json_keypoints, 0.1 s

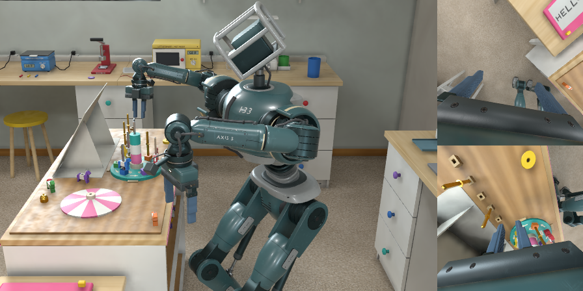R 216 -608 168, 12 12 -99, -70 71 0, 24. L 500 344 255, 0 0 -100, 0 -100 0, 110. Base. Camera 1003 1372 887, -47 -80 -38, -86 51 0
{"right": {"points": [202.0, -622.8, 286.6, 231.9, -623.7, 168.4, 201.0, -592.5, 168.5]}, "left": {"points": [500.1, 343.9, 374.9, 500.1, 278.9, 254.9, 500.1, 408.9, 254.9]}, "base": [0.0, 0.0, 0.000]}

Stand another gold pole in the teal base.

{"right": {"points": [209.2, -672.5, 289.1, 233.6, -677.2, 169.7, 199.8, -649.3, 169.7]}, "left": {"points": [500.2, 344.0, 375.0, 500.2, 279.0, 255.0, 500.2, 409.0, 255.0]}, "base": [-0.1, -0.2, 0.000]}
